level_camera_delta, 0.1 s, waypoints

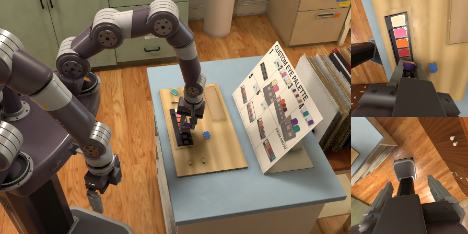R -181 907 578, 0 100 0, -36 0 -93, 94. L 52 1092 1001, -8 99 10, 98 10 -17, 33. Base. Camera 1153, 0 73 69, 100 0 0

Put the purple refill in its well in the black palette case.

R500500500500500500500 L490509476506463500468 B500500500
